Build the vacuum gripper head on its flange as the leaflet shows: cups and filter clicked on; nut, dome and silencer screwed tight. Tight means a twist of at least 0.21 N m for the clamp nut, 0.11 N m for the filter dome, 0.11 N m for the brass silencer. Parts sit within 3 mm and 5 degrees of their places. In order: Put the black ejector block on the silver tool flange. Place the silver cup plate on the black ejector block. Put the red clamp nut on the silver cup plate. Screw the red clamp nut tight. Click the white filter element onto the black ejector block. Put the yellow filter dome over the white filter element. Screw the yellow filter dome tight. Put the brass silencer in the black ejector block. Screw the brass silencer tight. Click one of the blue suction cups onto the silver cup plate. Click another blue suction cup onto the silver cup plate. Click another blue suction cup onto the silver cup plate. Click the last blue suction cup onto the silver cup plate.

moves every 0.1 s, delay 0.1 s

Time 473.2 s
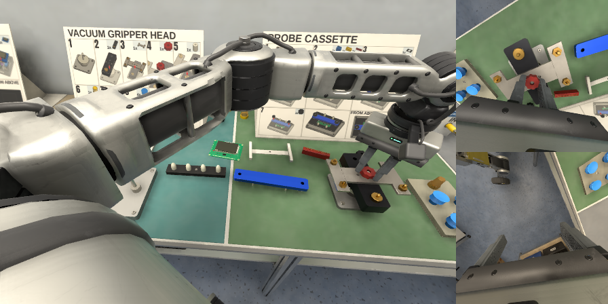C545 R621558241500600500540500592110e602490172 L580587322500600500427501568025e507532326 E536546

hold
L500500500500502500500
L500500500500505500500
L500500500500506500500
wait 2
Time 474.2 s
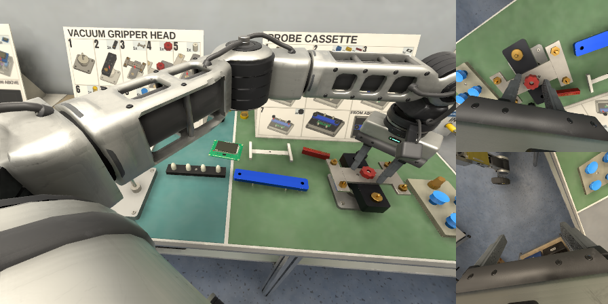C545 R621558241500600500540500592110e602490172 L579587322500600500430500571043e507532326 E536546

hold
hold
L500495500
L499489500
L495478502500499500500
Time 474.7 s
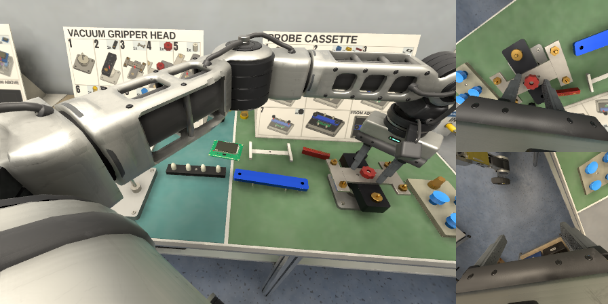C545 R621558241500600500540500592110e602490172 L579587322500600500430500572043e507532326 E536546

L488470503500497500500
L472472507500494500500
L456480511500491500500
L444490515499488500500
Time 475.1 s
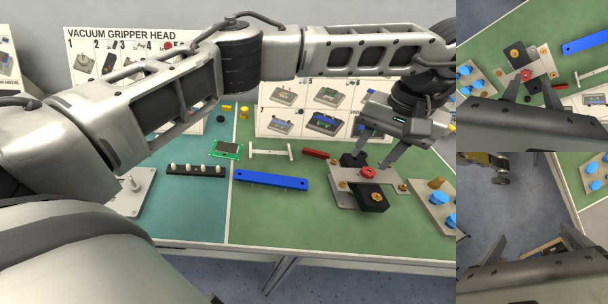C545 R621558241500600500540500592110e602490172 L573576324500600500427500569043e501527331 E536546

L437498516499486500500
L434502516500486501500
L433502516500486501500
L434502515499486501500
